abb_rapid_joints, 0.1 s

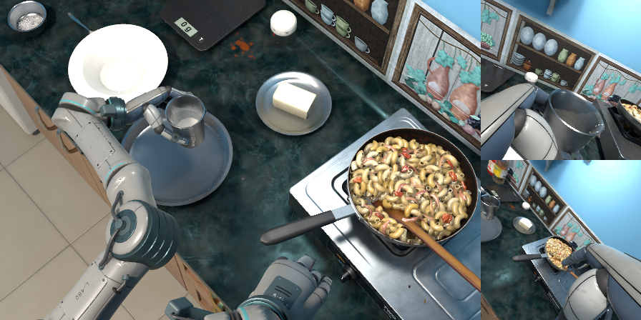R joints 162 -2 56 57 4 -88 36, 452 130 433, 0 0 -100, 78 63 0, 93, tips 15 -10 122, 21 103 119, 4 105 123, -13 105 119, -28 101 98. L joints 117 18 -79 94 -95 126 93, 455 591 161, 64 -64 -43, -71 -70 -3, 56, tips 16 -9 123, 21 -80 123, 4 -79 123, -12 -78 120, -28 -73 108. Torso joints 681. Camera 354 -79 1286, 13 44 -89, 94 -34 -3
T_ROB_R: MoveAbsJ [161.7,-1.6,56.3,57.4,3.8,-87.7,36.0], vmax, fine, tool0;
T_ROB_R: g_MoveTo 93.1;
T_ROB_R: Set_thumb [14.8,-9.7,122.0];
T_ROB_R: Set_index [21.3,103.4,119.1];
T_ROB_R: Set_middle [3.9,104.9,122.9];
T_ROB_R: Set_ring [-12.6,105.4,119.5];
T_ROB_R: Set_little [-28.4,101.5,98.4];
T_ROB_L: MoveAbsJ [116.8,18.2,-78.8,93.8,-95.4,126.4,92.6], vmax, fine, tool0;
T_ROB_L: g_MoveTo 55.8;
T_ROB_L: Set_thumb [15.7,-8.6,123.3];
T_ROB_L: Set_index [20.9,-79.9,122.9];
T_ROB_L: Set_middle [3.8,-78.8,123.4];
T_ROB_L: Set_ring [-12.5,-77.8,120.1];
T_ROB_L: Set_little [-27.9,-72.7,107.9];
Set_torso [681.2];

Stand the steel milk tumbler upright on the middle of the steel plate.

T_ROB_R: MoveAbsJ [161.7,-1.6,56.3,57.4,3.8,-87.8,36.0], vmax, fine, tool0;
T_ROB_L: MoveAbsJ [116.1,24.7,-75.6,92.5,-98.3,127.8,85.6], vmax, fine, tool0;
T_ROB_L: g_MoveTo 41.0;
T_ROB_L: Set_thumb [14.5,-34.5,116.3];
T_ROB_L: Set_index [20.4,-62.8,120.9];
T_ROB_L: Set_middle [4.2,-65.9,120.6];
T_ROB_L: Set_ring [-12.3,-71.9,119.2];
T_ROB_L: Set_little [-27.8,-72.7,108.2];
